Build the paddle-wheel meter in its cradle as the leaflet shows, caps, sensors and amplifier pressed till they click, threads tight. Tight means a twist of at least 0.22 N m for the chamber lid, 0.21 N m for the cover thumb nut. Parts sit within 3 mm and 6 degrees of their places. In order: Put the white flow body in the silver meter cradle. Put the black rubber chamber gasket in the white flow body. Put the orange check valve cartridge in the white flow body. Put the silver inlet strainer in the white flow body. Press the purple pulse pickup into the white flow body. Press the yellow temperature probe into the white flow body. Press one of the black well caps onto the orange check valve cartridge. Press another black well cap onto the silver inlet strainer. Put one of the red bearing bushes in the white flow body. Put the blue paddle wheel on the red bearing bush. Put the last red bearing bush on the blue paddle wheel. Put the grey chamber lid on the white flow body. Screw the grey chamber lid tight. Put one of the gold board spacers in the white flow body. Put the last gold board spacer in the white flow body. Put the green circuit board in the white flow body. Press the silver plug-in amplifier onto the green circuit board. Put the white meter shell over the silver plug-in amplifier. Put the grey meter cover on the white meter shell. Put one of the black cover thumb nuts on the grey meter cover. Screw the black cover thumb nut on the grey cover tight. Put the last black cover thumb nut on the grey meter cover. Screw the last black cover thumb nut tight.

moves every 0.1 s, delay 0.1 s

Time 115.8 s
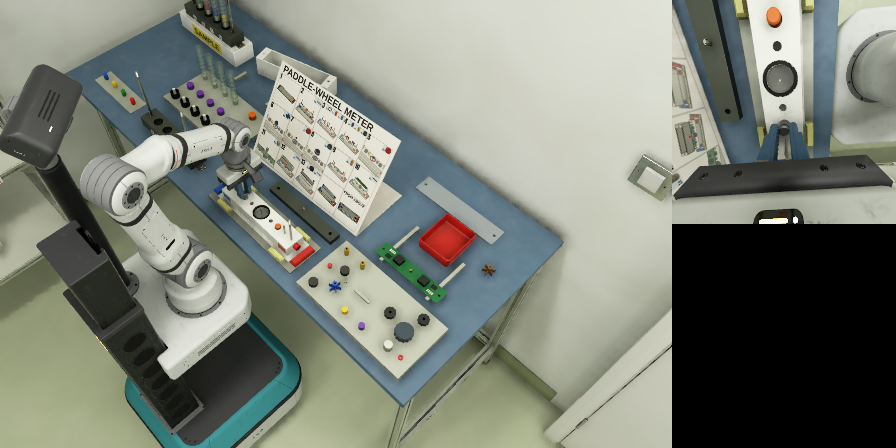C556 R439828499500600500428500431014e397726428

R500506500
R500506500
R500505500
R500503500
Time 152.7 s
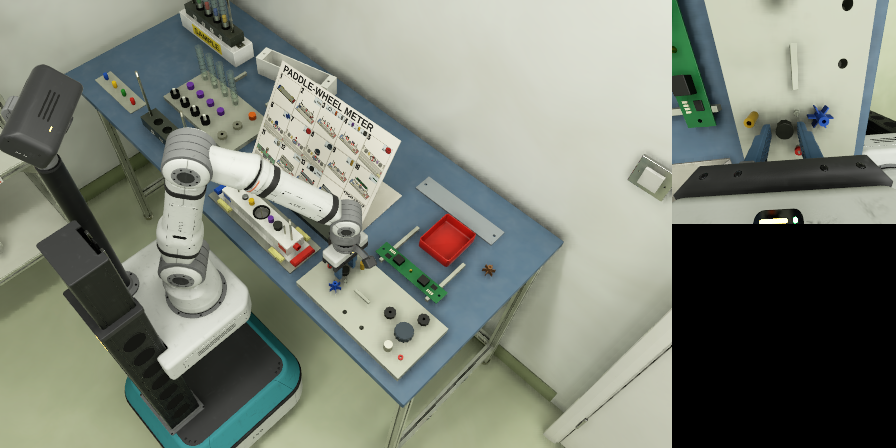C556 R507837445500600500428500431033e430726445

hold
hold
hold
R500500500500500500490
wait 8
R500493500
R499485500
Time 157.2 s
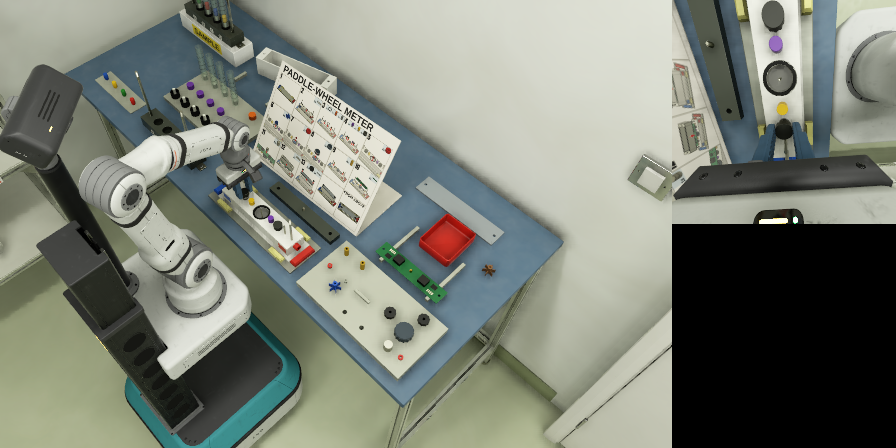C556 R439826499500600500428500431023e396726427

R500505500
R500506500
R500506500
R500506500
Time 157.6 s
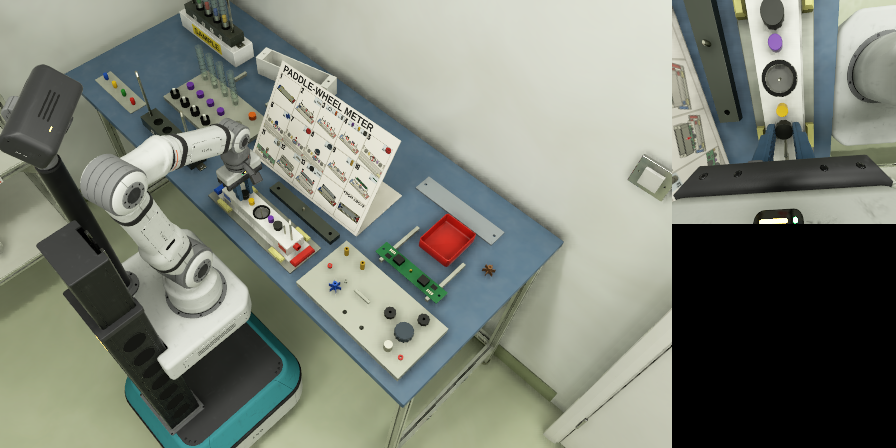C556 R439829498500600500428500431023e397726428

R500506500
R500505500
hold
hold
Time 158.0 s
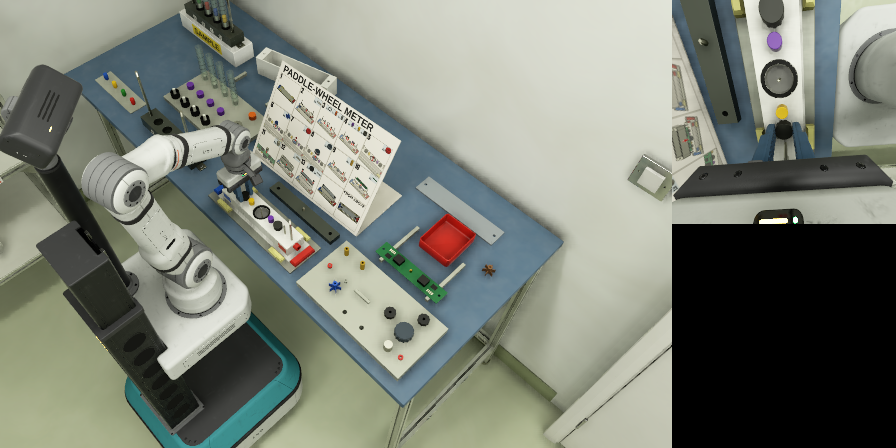C556 R439830498500600500428500431023e397726429

R500501500
R500499500
R500498500
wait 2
R500499500500500500515
R500500500500500500509
hold
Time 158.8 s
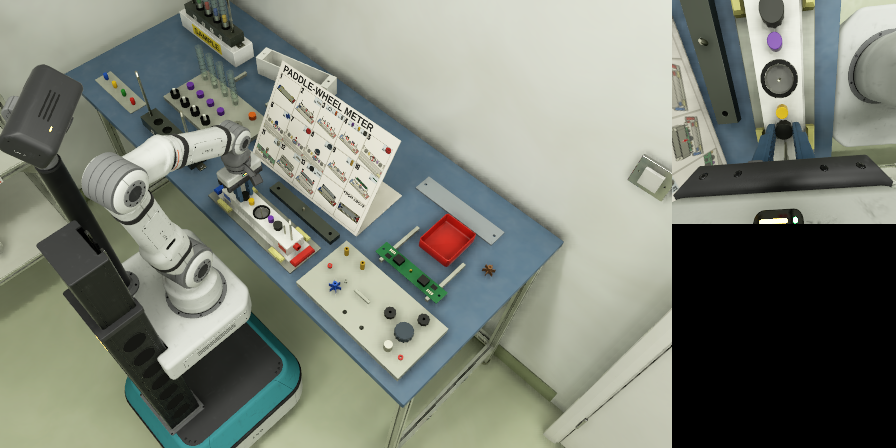C556 R439830498500600500428500431023e397726429

hold
hold
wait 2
R500492500
R501482499
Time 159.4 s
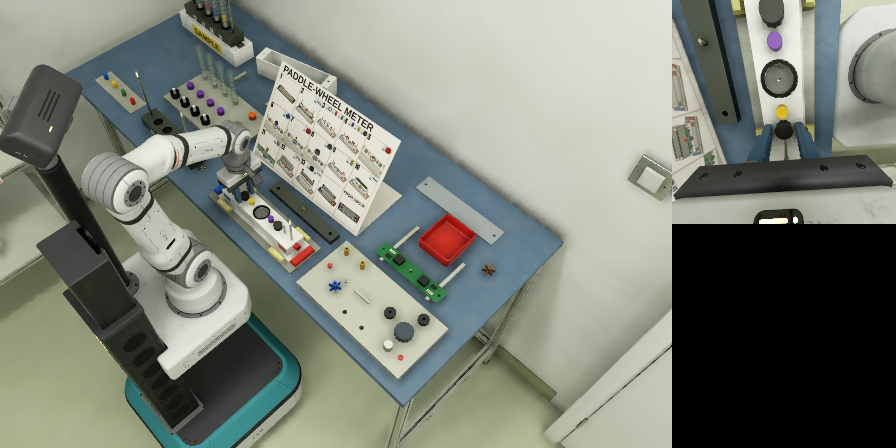C556 R439830498500600500428500431032e397726429

R504467495
R510458489500500500493
R518457479
R526463470
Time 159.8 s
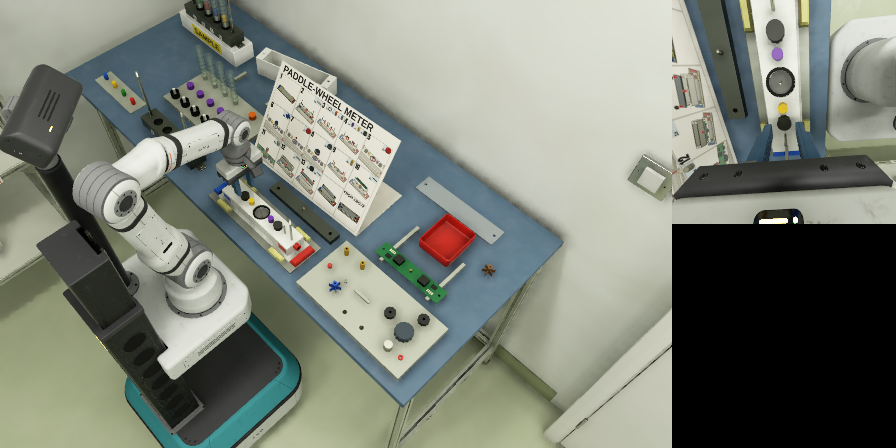C556 R441818496500600500428500431032e393727424

R533473464
R536481460
R538489458
R539493457
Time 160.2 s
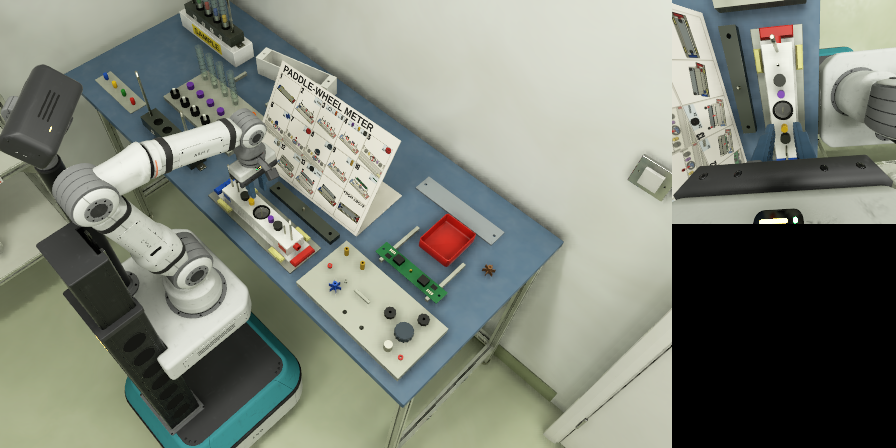C556 R454806483500600501428500431025e382729426

R539497456
R539500456
R539503456
R540505456
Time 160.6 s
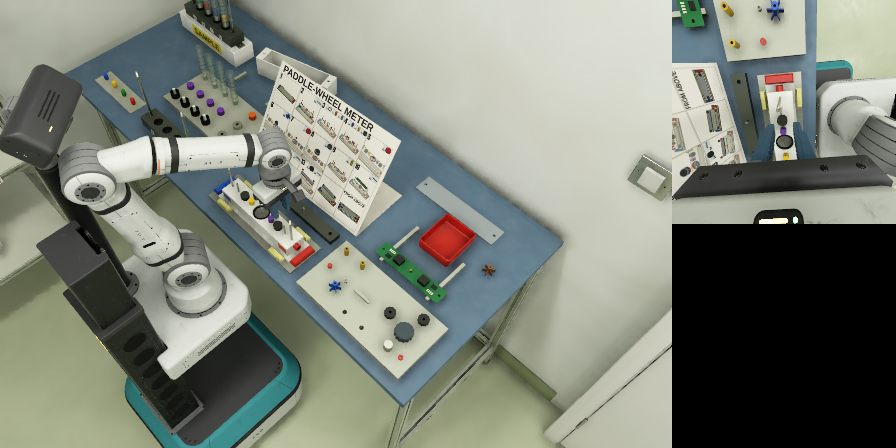C556 R469804466500600501428501431025e382727438

R539507456
R539508456
R539509457
R539511457
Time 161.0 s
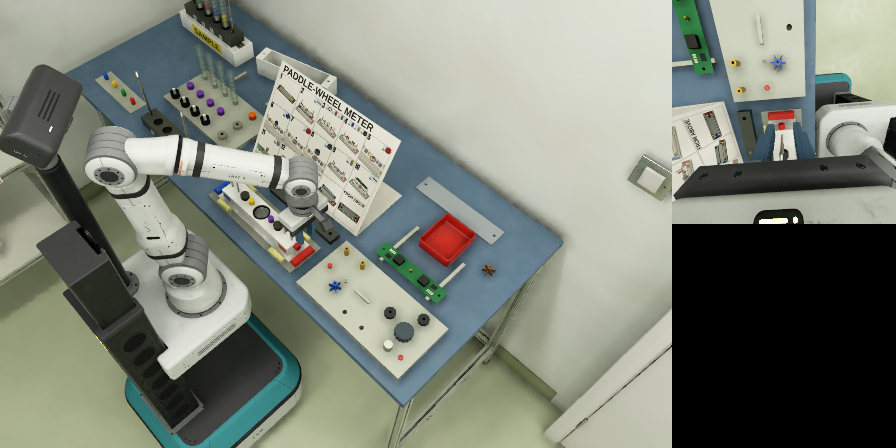C556 R485806448500600501428501431025e395725445

R539512457
R539513457
R538514457499500500500
R538516457
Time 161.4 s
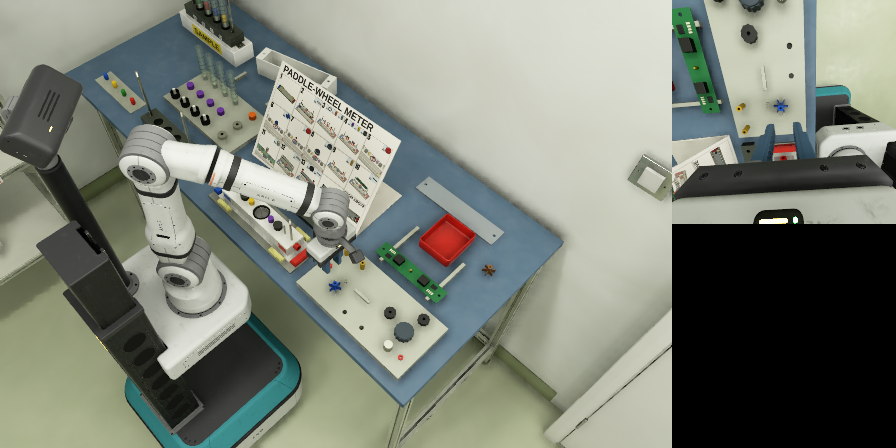C556 R501810431500600501428501431025e413724444

R538517457
R538517458
R537518458
R537520459
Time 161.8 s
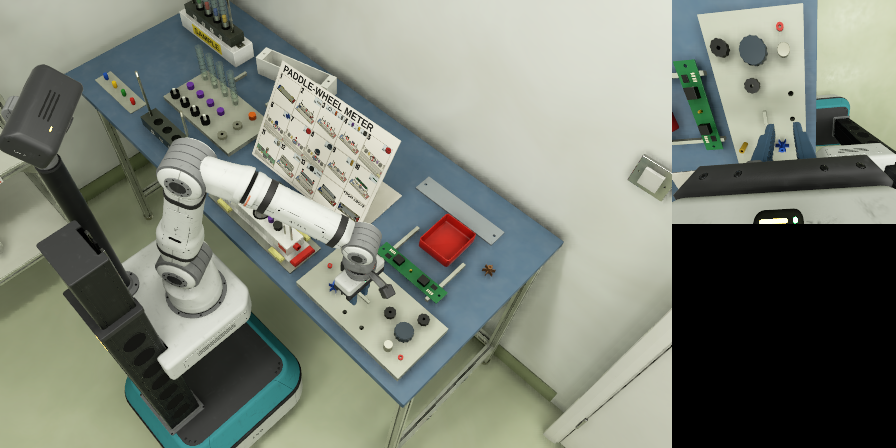C556 R516816414499600501428500431025e432727438

R537522459
R536523460
R532523464
R527522471
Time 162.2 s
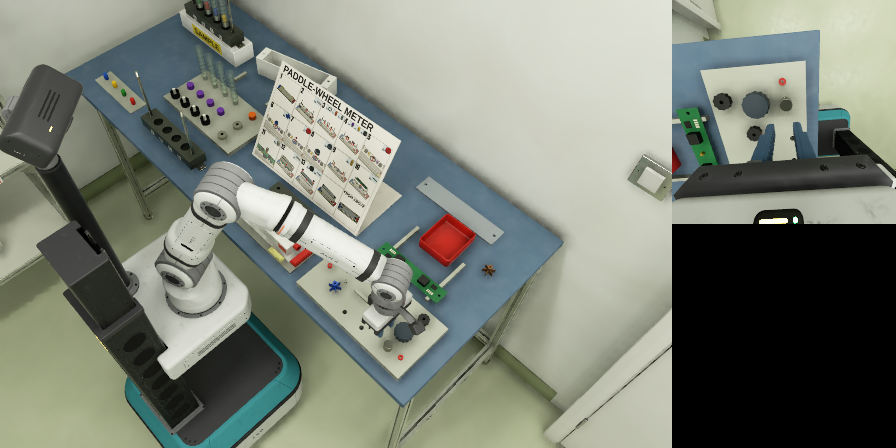C556 R531824397499600501428500431025e450735428

R518518480
R511514489
R505509495
R502505498
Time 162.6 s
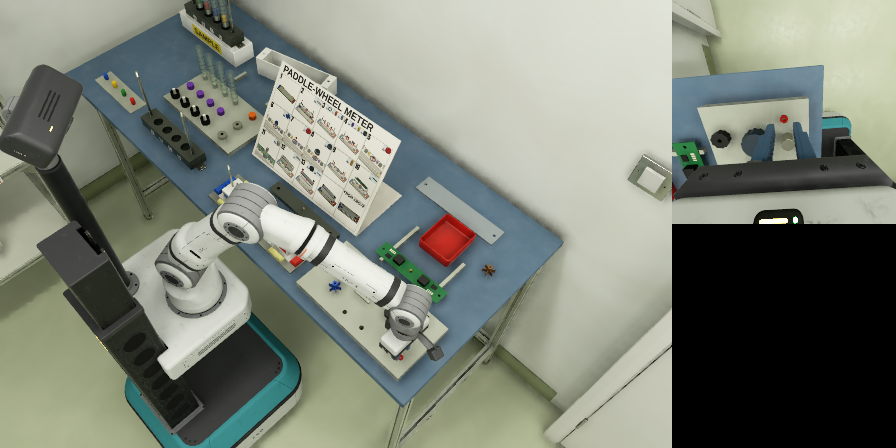C556 R539831389500600501428500431025e459741423

hold
hold
hold
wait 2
R500507500
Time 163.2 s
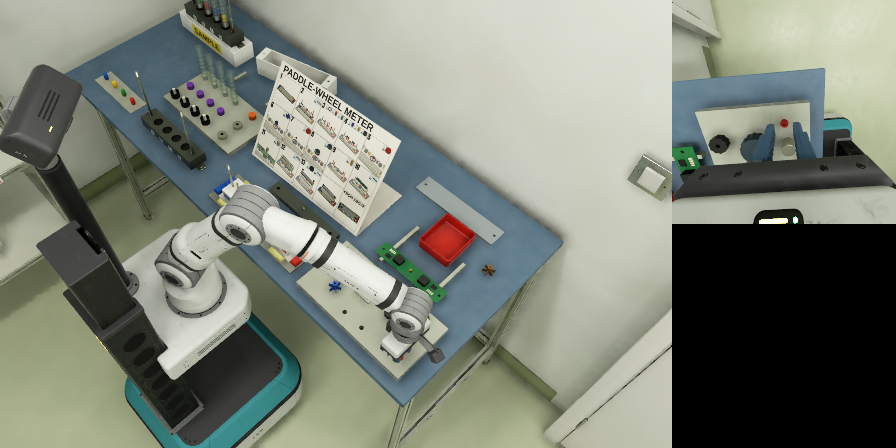C556 R540833388500600500428500431025e460742422

R500513500
R500514500
R500509500
hold
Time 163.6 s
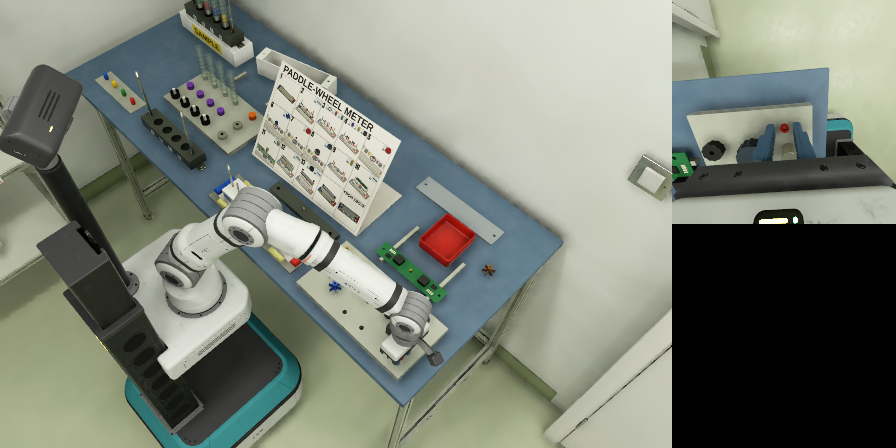C556 R540837388500600500428500431025e461743422

R500501500
R500500500500500500484
hold
hold
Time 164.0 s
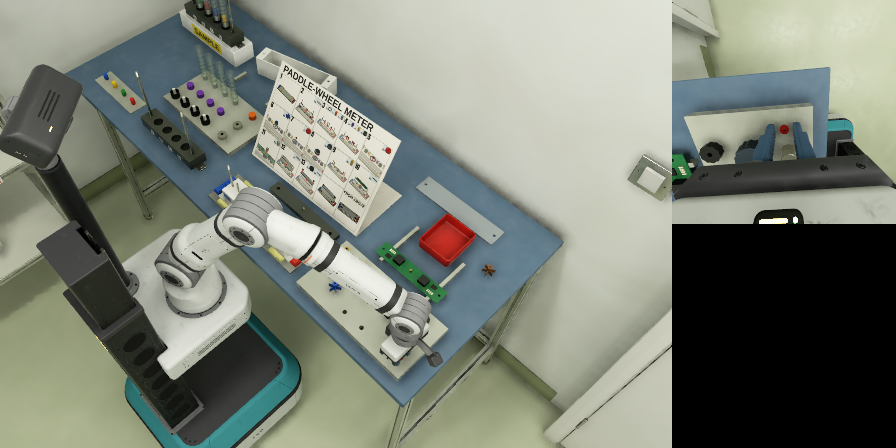C556 R540838388500600500428500431020e461743422

hold
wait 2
R500493500500500500497
R499486501
R494479506
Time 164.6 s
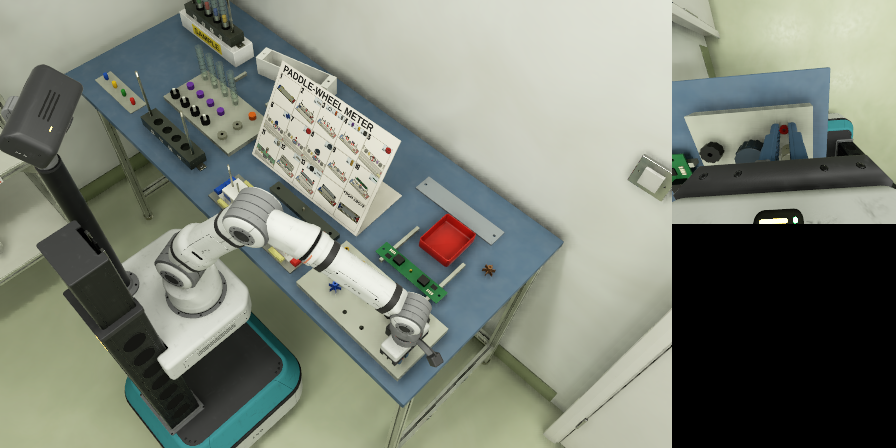C556 R540837388500600500428500431012e461743422

R487476514
R478473525
R470472534
R466474539
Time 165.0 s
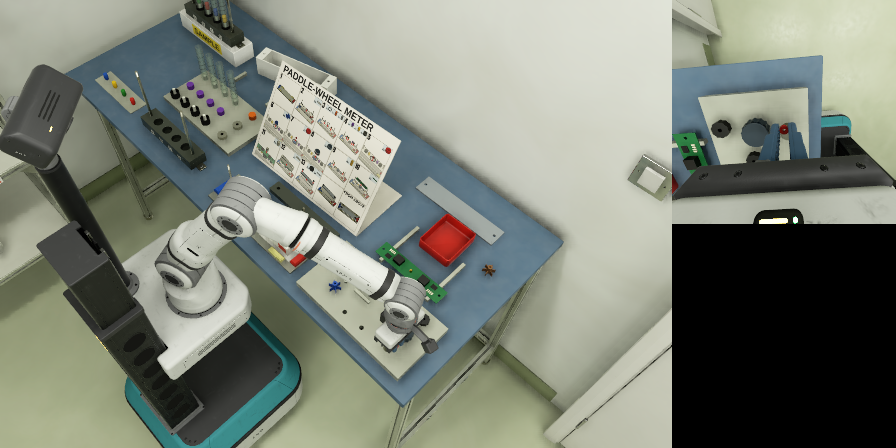C556 R535828393500600500428500431012e454737426

R465477540
R464479540
R463480541
R463481541
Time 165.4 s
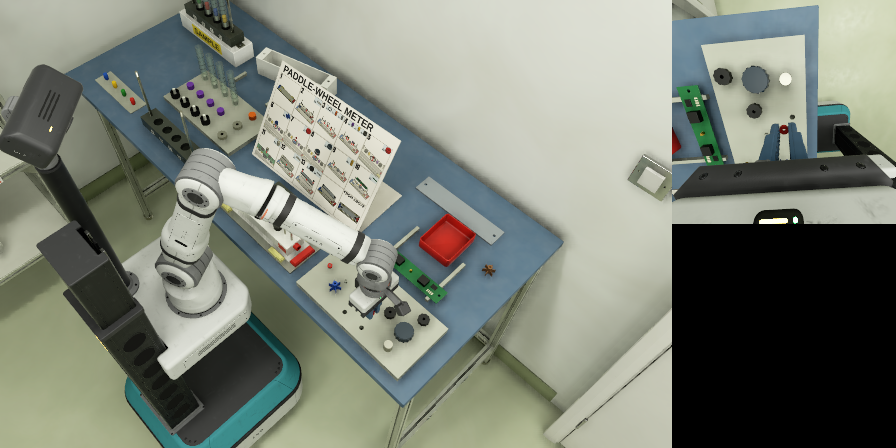C556 R521818409500600500428500431012e437729436

R464482542
R463484542
R463485543
R463486543
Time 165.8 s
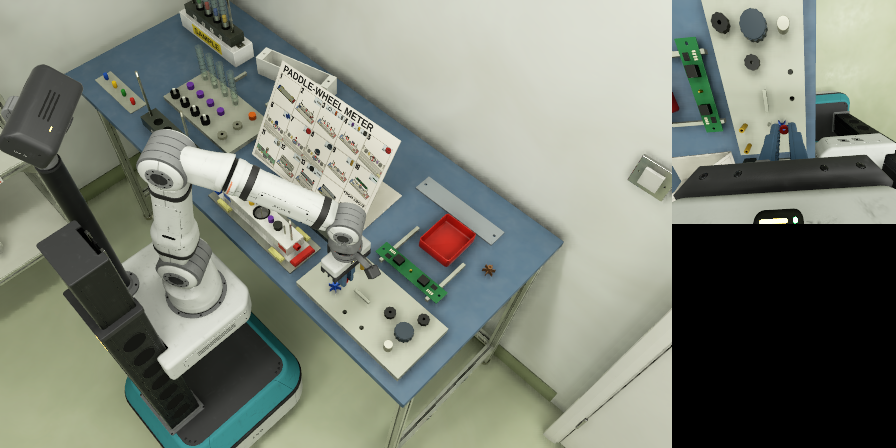C556 R505810426500600500428500431012e418724443

R462487543
R462489543
R462491543
R462493544
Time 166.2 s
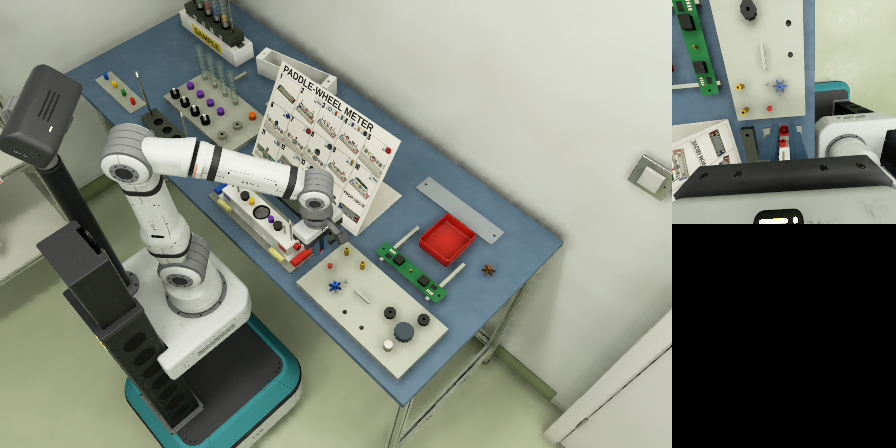C556 R490805444500600500428500431012e399724445

R461495544
R461498544
R462501544
R462506544
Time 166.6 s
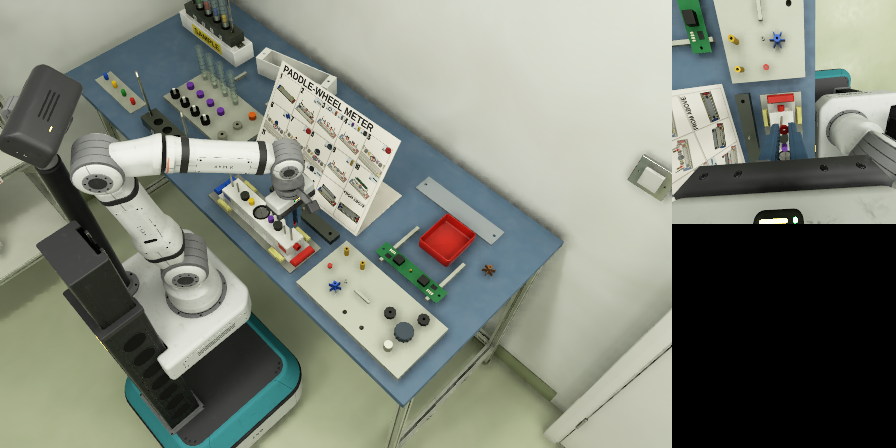C556 R473803461500600499428500431012e385727440

R463512543
R466522540
R470530536
R477537527
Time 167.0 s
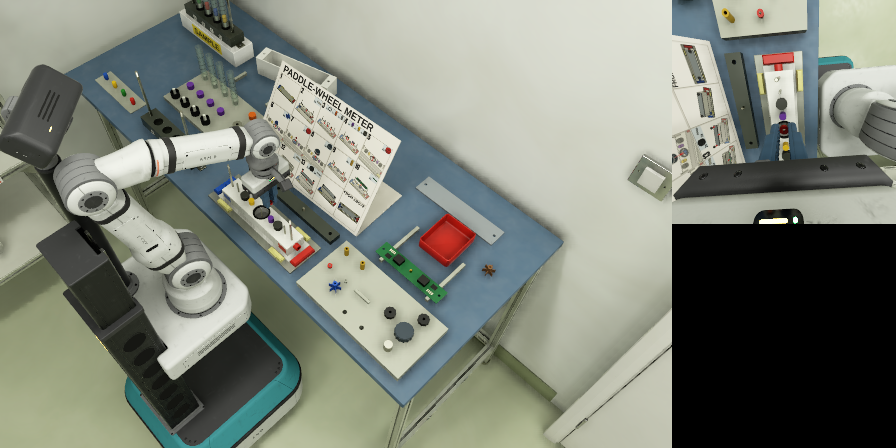C556 R458808478500600499428500431012e383728429

R485538518
R493530509
R498520504
R500511501
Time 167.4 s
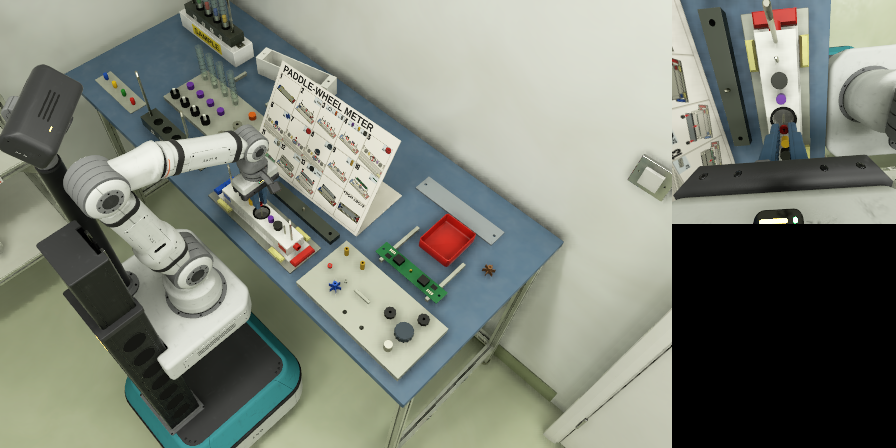C556 R451822486500600499428499431012e389727428

R500506500
hold
hold
hold
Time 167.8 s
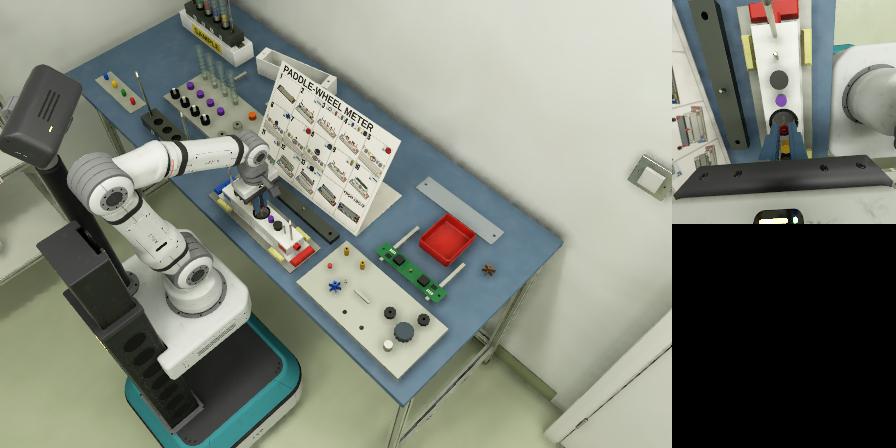C556 R451826486500600500428500431012e390727429

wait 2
R500501500
R500504501
R500506501
R500506500
R500506500
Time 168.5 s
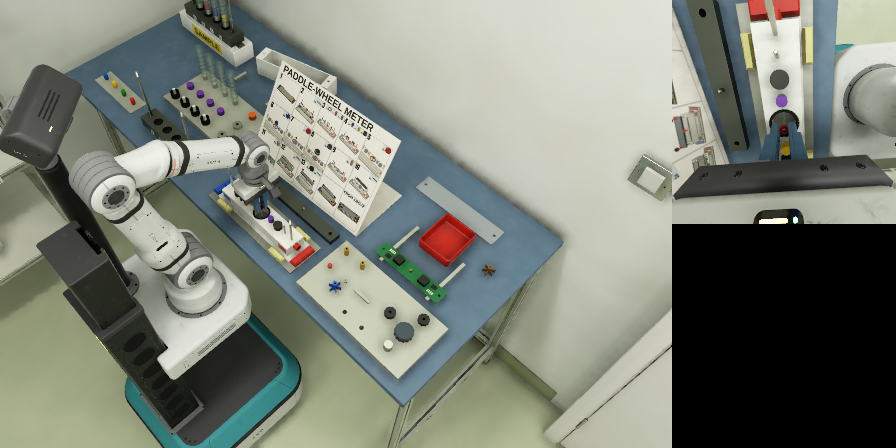C556 R451827487500600500428499431012e391726430

R500506500
R500506500
R500506500
R500505500
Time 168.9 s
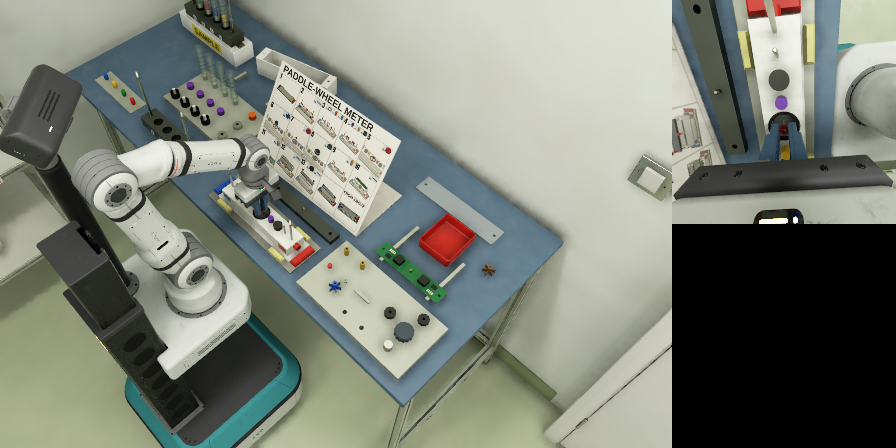C556 R451830486500600500428499431012e392726431

R500503500
hold
hold
R500500500500500500508
hold
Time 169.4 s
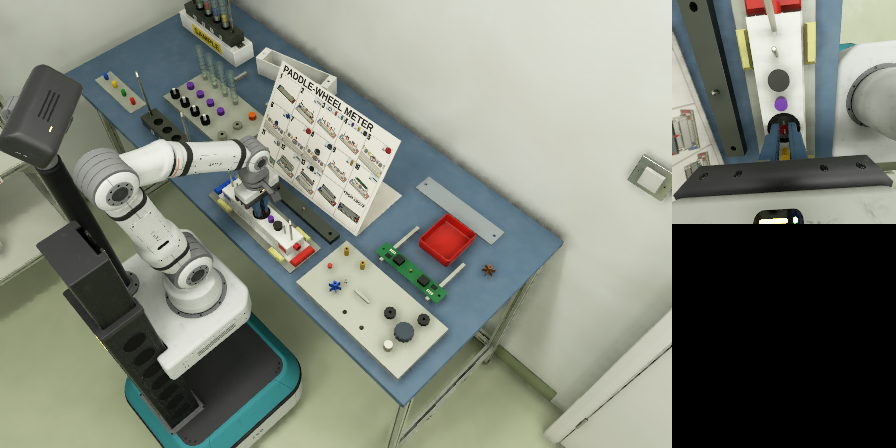C556 R451831486500600500428500431012e392726432

hold
hold
hold
hold
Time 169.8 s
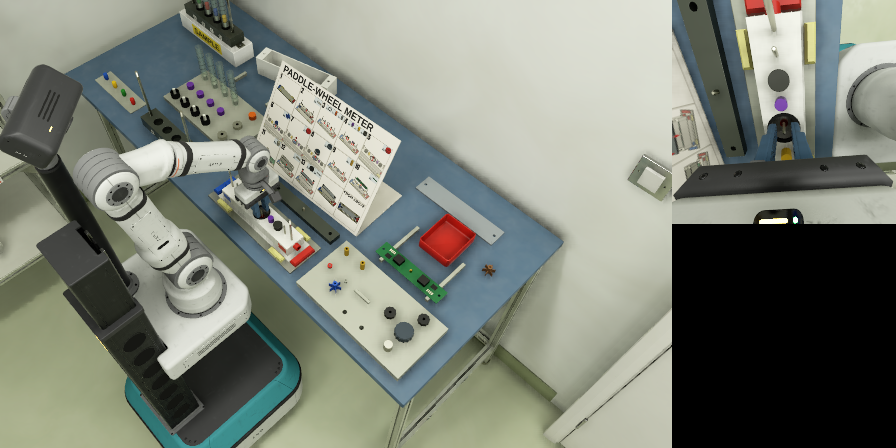C556 R451831486500600500428500431020e392726432

hold
R500492500
R501482499
R504467496500499500500
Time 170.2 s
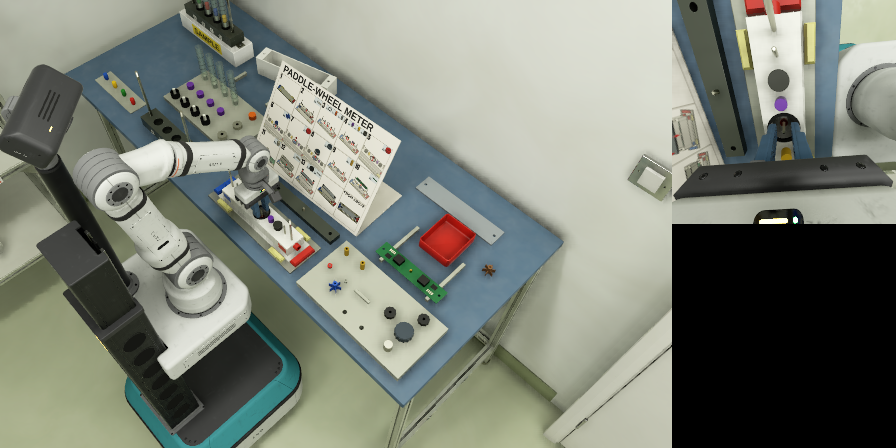C556 R451830486500600500428499431020e392726431

R508457490500498500505
R517455481500497500500
R525460472500496500500
R532470466499494500500
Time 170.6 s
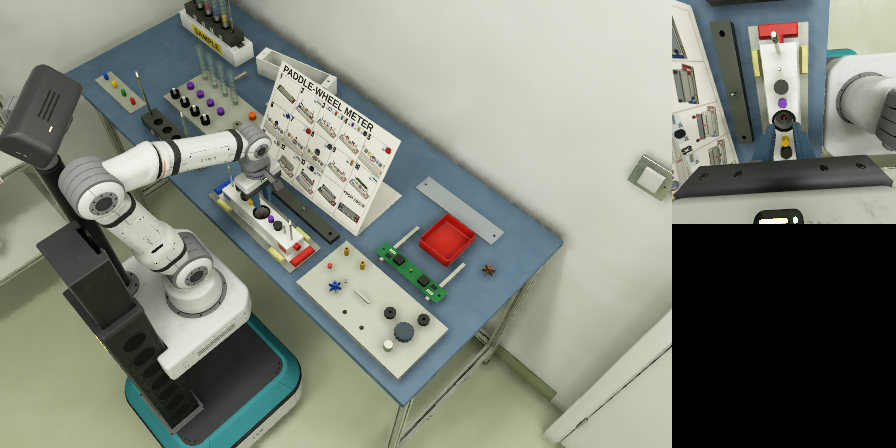C556 R455814482500600500430500429025e385728428

R536478461499493500500
R539487458499493500500
R540493457499493499500
R540500457499492499500
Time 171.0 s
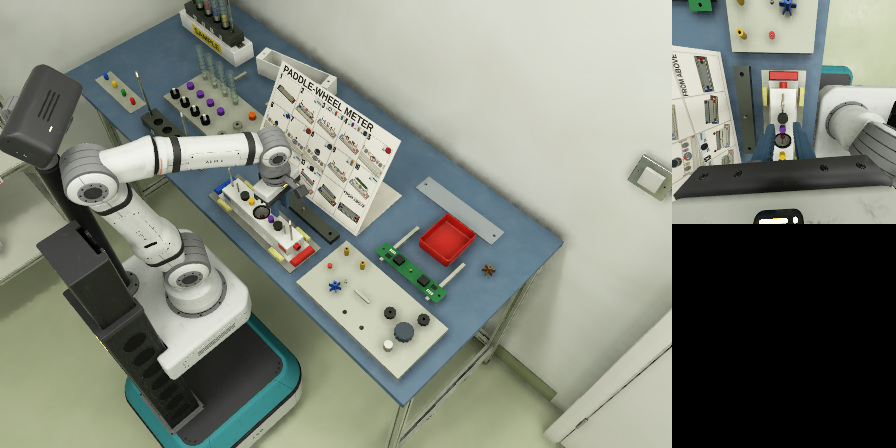C556 R469804468499600501436500423025e383727437

R540506457499492500500
R540513457499493500500
R539519458499493499500
R536526461499493499500
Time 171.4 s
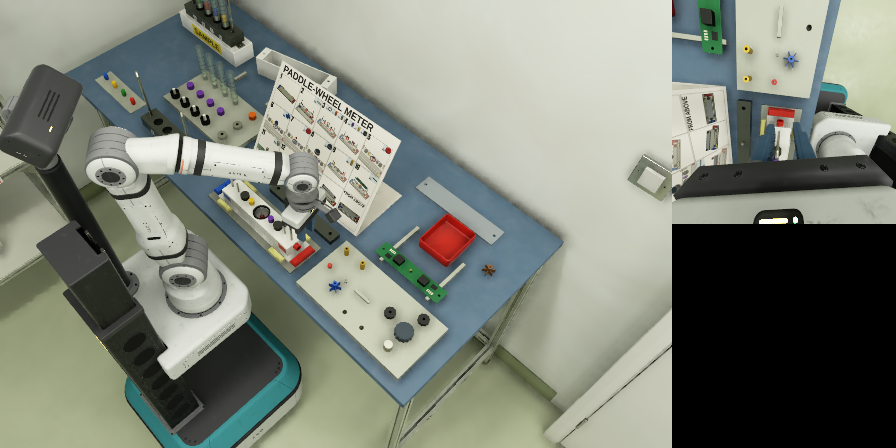C556 R485806450499600501445500417025e396725445

R532533465499494500500
R526537473499495500500
R518538482
R509530490500498499500
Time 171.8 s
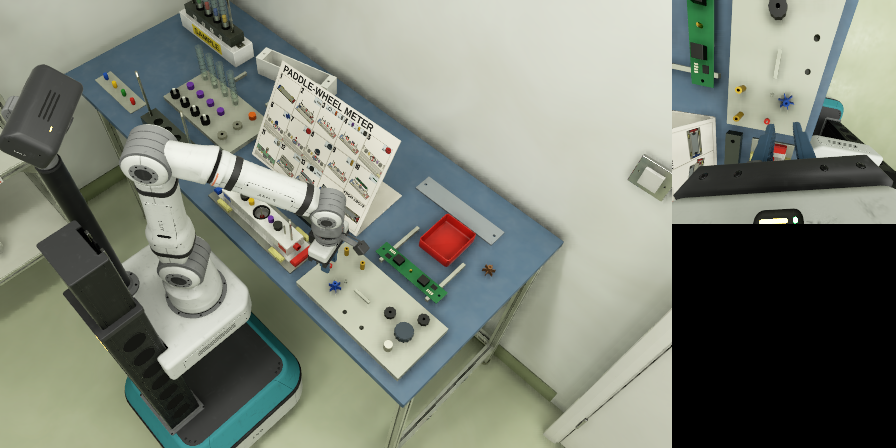C556 R498818437499600500452500412025e413724445

R504521496
R501511499
R500506500
hold
